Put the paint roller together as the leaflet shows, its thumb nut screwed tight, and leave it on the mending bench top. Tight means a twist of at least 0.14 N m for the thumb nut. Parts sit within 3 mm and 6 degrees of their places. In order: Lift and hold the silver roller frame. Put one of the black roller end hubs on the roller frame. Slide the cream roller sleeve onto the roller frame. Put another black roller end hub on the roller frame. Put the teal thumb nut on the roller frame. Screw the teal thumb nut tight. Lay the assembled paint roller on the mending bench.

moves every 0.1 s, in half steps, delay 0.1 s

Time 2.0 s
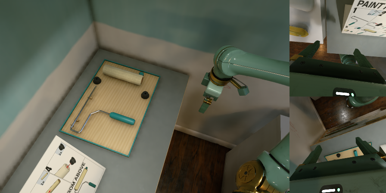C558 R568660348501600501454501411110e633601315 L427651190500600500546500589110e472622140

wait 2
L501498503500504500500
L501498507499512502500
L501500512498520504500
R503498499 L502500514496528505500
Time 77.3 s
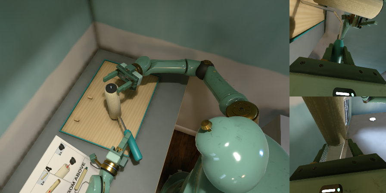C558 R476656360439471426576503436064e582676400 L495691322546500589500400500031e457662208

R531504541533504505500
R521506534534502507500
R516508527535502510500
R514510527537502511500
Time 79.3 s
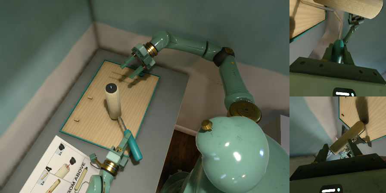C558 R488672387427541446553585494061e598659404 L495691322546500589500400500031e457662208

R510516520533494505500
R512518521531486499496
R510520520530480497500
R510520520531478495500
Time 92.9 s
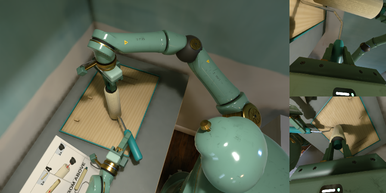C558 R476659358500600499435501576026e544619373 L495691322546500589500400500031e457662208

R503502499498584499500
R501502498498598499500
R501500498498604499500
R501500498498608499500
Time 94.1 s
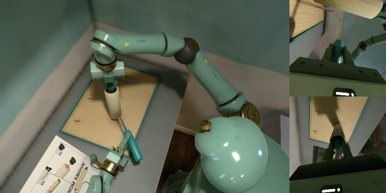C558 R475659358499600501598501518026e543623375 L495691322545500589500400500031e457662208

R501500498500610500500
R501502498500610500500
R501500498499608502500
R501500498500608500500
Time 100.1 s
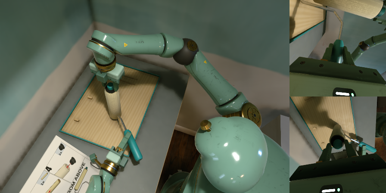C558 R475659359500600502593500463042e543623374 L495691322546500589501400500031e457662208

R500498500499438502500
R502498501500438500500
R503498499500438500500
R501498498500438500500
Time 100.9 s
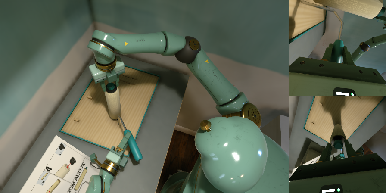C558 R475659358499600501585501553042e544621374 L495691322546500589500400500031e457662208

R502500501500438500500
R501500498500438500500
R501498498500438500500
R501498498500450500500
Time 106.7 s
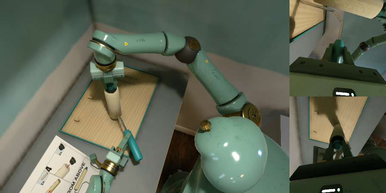C558 R475659358499600501599501515027e544621374 L495691322546500589500400500031e457662208

R501498498500500500500
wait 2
R503498499500514500500
R503498499500544500500
R502498501500566500500
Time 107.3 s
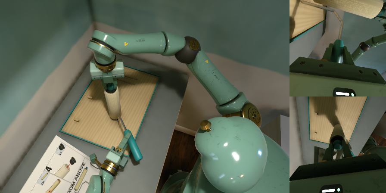C558 R475659358499600502599501511027e544621374 L495691322546500589500400500031e457662208

R502498501500574500500
R503498499500576500500
R503498499500576500500
R503498499500574500500
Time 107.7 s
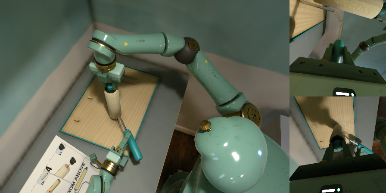C558 R475659359500600502592501460027e543622374 L495691322546500589500400500031e457662208

R501498498500574500500
R501498498500576500500
R503498499500576500500
R503498499500576500500
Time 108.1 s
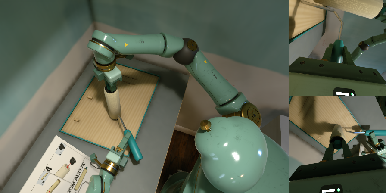C558 R475659359501600502557502418027e543624374 L495691322546500589500400500031e457662208

R503498499500576500500
R503498499500574500500
R503498499500574500500
R503498499500576500500
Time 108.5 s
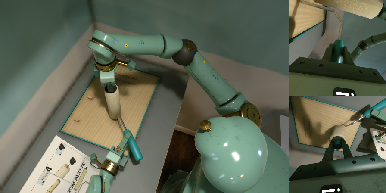C558 R475659359501600502505502400027e542625375 L495691322546500589500400500031e457662208

R503498499500562500500
R501498498500532500500
hold
hold
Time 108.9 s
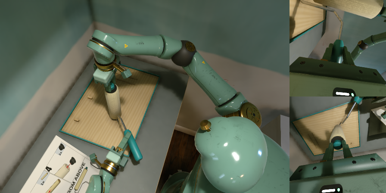C558 R475659359502600501464502407027e542626375 L495691322546500589500400500031e457662208

hold
R503498499500500500515
hold
hold
hold
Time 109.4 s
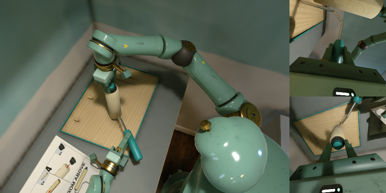C558 R475659359502600502463502407042e542626375 L495691322546500589500400500031e457662208

R500500500
hold
hold
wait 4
R501498498500488500500
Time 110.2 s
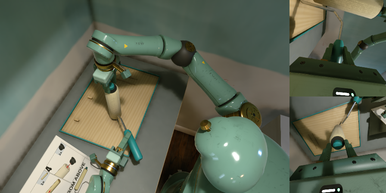C558 R475660359502600501463502407042e542626375 L495691322546500589500400500031e457662208

R501498498500464500500
R503498499500446500500
R503498499500438500500
R500498500500436500500
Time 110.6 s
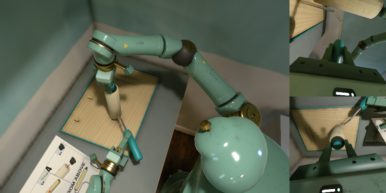C558 R475659359502600502491502400042e542626375 L495691322546500589500400500031e457662208

R500498500500438500500
R501498498500438500500
R503498499500438500500
R501500498500438500500
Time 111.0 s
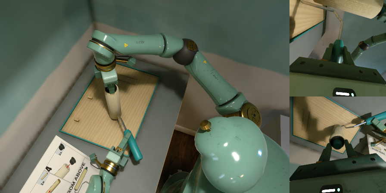C558 R475659359501600502537502407042e543624374 L495691322546500589500400500031e457662208

R500500500500438500500
R500498500500438500500
R502498501500438500500
R503498499500438500500
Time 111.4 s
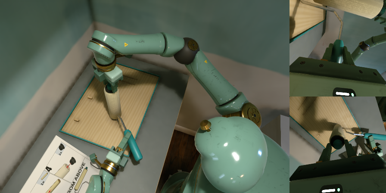C558 R475659359500600502575502434042e543623374 L495691322546500589500400500031e457662208

R501498498498438499500
R500498500500438500500
R501498498500438500500
R503498499500438500500
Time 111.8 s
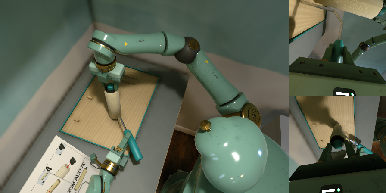C558 R474659358499600502597501474042e544621374 L495691322546500589500400500031e457662208

R503500499500438500500
R502500501500438500500
R500498500500438500500
R501498498500436500500
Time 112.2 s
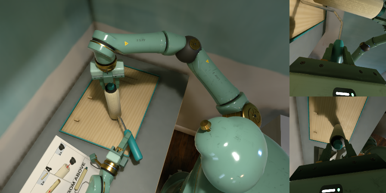C558 R475660358499600501598501520042e544620374 L495691322546500589500400500031e457662208

R501498498500436500500
R502498501498438499500
R503498499498438499500
R501498498500438500500
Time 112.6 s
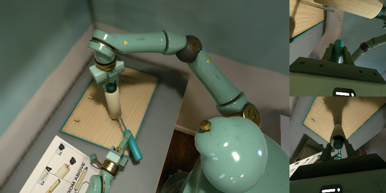C558 R475659358499600500578501562042e544619373 L495691322546500589500400500031e457662208

R501498498499438502500
R500500500499438502500
R502500501500450500500
R503498499500474500500
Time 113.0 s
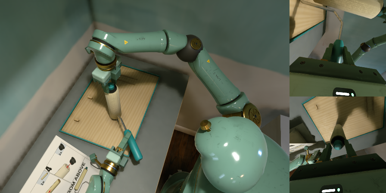C558 R475660358499600499543501590042e545618373 L495691322546500589500400500031e457662208

hold
R502498501500500500500
hold
hold
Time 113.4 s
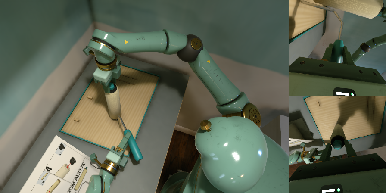C558 R475659358499600499536501593042e545618373 L495691322546500589500400500031e457662208

R501500498
hold
R501498498
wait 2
R502500501500500500495
hold
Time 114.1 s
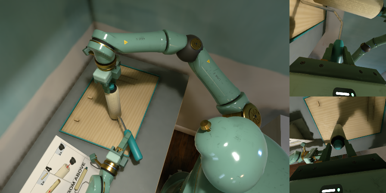C558 R475659358499600499537501593042e545618373 L495691322546500589500400500031e457662208

R501498498500500500495
R501498498
R501498498500500500495
hold
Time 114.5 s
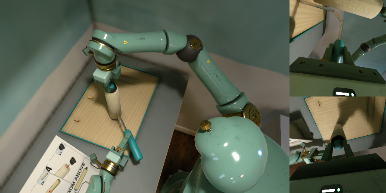C558 R475659358499600499537501593028e545618372 L495691322546500589500400500031e457662208

R503498499500500500495
hold
hold
hold
R501498498500500500495
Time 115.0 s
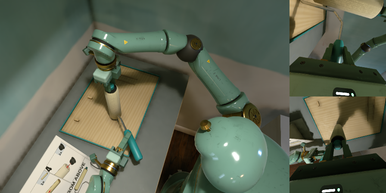C558 R475659358499600499537501593027e545618373 L495691322546500589500400500031e457662208

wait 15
R503498499500516500500
R503500499500546500500
R502500501500570500500
R500500500500580500500
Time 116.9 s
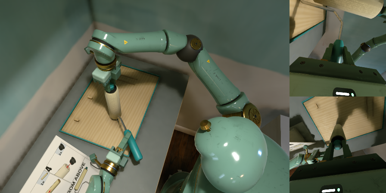C558 R475659358499600499550501586027e545618373 L495691322546500589500400500031e457662208

R500500500502582501500
R503498499502580501500
R503498499500580500500
R502500501500580500500
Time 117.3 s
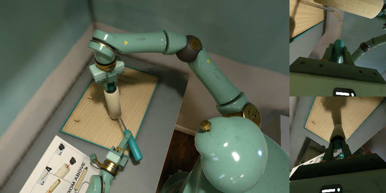C558 R475659358498600500590501544027e545619373 L495691322546500589500400500031e457662208

R503500499500580500500
R503498499501582498500
R503500499501582498500
R503500499500580500500
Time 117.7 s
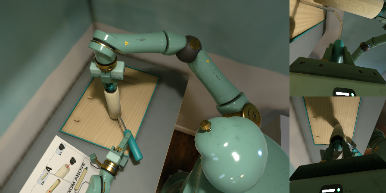C558 R475659358499600501599502485027e544620374 L495691322546500589501400500031e457662208

R503500499500580500500
R503498499500580500500
R503498499500580500500
R503498499500580500500
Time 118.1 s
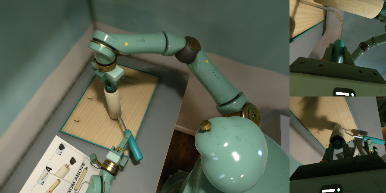C558 R475659359499600502578502438027e544621374 L495691322546500589501400500031e457662208

R503498499500582500500
R501498498498582499500
R501498498498580499500
R504498497500580500500
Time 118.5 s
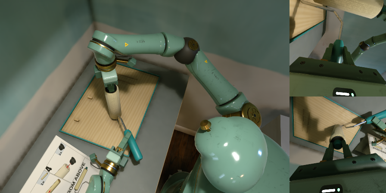C558 R475659359501600502522502402027e543623374 L495691322546500589501400500031e457662208

R504500497500580500500
R503500499500566500500
R501498498500534500500
hold
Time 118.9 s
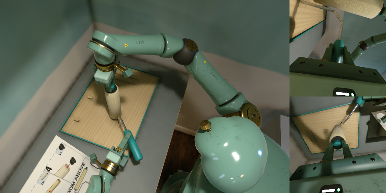C558 R475659359501600502472502404027e543624374 L495691322546500589501400500031e457662208

hold
R503498499500500500515
hold
hold
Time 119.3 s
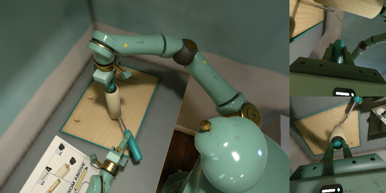C558 R475659359502600502463503407038e542624374 L495691322546500589500400500031e457662208

hold
R500500500
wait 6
R501498498500488500500
R501498498500464500500
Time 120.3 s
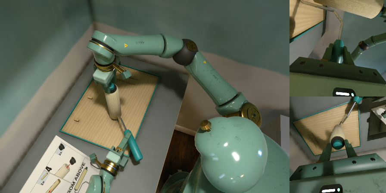C558 R475660359502600502463502407042e542624374 L495691322546500589500400500031e457662208

R502498501500446500500
R502498501500438500500
R500498500500436500500
R501498498500438500500
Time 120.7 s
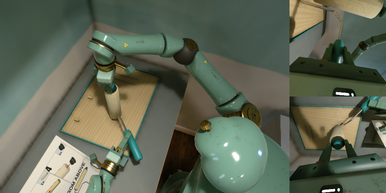C558 R475659359501600502497502400042e543623374 L495691322546500589500400500031e457662208

R501500498500438500500
R500500500500438500500
R500498500500438500500
R501498498500438500500
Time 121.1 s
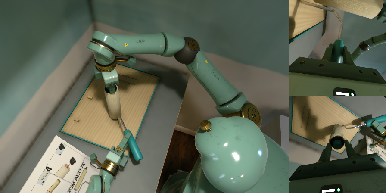C558 R475660359500600502542502409042e543622374 L495691322546500589500400500031e457662208

R503498499500438500500
R503498499500438500500
R502498501500438500500
R500500500498436499500
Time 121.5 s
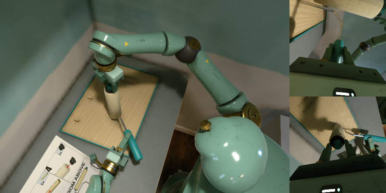C558 R475659359499600502578502438042e544621374 L495691322546500589500400500031e457662208

R500498500498438499500
R503498499500438500500
R503498499500438500500
R503498499500438500500
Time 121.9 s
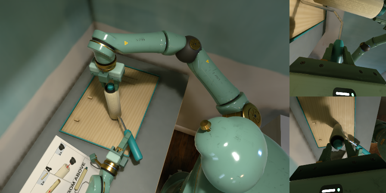C558 R475659358499600501598501480042e544620373 L495691322546500589500400500031e457662208

R501498498499438502500
R500500500499438502500
R500500500500438500500
R501498498500436500500
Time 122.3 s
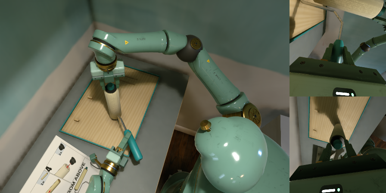C558 R475659358498600500597502526042e545619373 L495691322546500589500400500031e457662208

R503498499500436500500
R503498499500438500500
R503498499500438500500
R500498500500438500500
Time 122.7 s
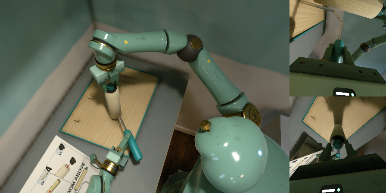C558 R475659358499600499574501567042e545618373 L495691322546500589500400500031e457662208

R500500500500438500500
R502498501500450500500
R503498499500474500500
hold
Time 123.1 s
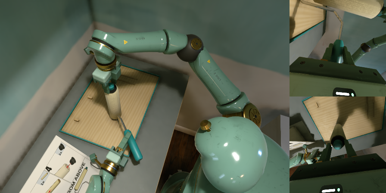C558 R475660358500600499540501592042e545617372 L495691322546500589500400500031e457662208

hold
hold
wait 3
R500498500500500500495
hold
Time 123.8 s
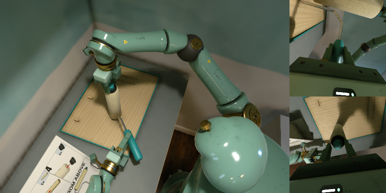C558 R475659358500600499537501593042e545617372 L495691322546500589500400500031e457662208

R502500501500500500495
hold
R503498499500500500495
R501498498
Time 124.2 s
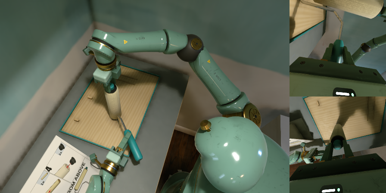C558 R475660358500600499537501593032e545617372 L495691322546500589500400500031e457662208

R501498498500500500495
hold
R501498498500500500495
hold
hold
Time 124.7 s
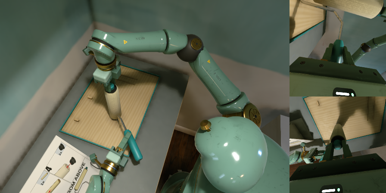C558 R475660358500600499537501593027e545617372 L495691322546500589500400500031e457662208

hold
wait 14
R503498499499514502500
R503498499499546502500
R502498501500572500500
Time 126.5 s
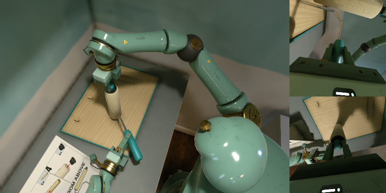C558 R475660358499600499544502590027e545617372 L495691322546500589501400500031e457662208

R500498500500580500500
R501498498500580500500
R503498499502580501500
R503498499500580500500
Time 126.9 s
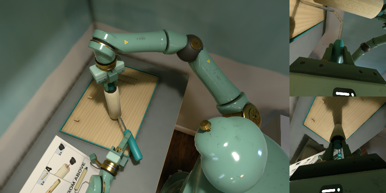C558 R475660358499600499586502550027e545618373 L495691322546500589501400500031e457662208

R503498499500580500500
R503498499500582500500
R503498499500582500500
R503498499500580500500
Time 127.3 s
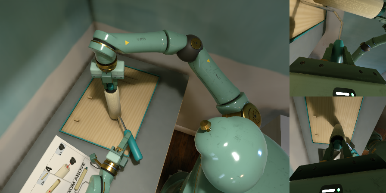C558 R475660358498600500600502500027e545619374 L495691322546500589501400500031e457662208

R503498499500580500500
R503498499501580498500
R503498499501580498500
R501498498500582500500
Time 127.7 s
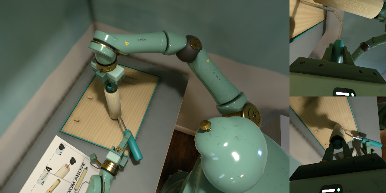C558 R475660359499600502579502438027e545620374 L495691322546500589501400500031e457662208

R501498498500582500500
R504498497500580500500
R504498497500580500500
R504498497500580500500
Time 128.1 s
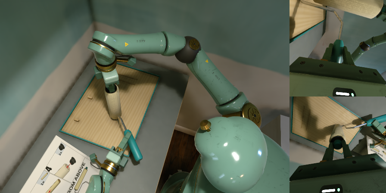C558 R475660359500600503530503405027e544621374 L495691322546500589501400500031e457662208

R501498498500580500500
R501498498500580500500
R503498499498562499500
R503498499498532499500
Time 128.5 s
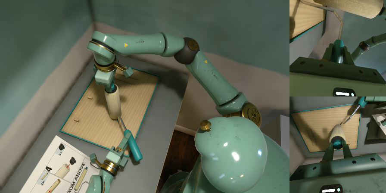C558 R475660359501600503472503404027e543622374 L495691322546500589501400500031e457662208

hold
hold
R501498498500500500515
hold
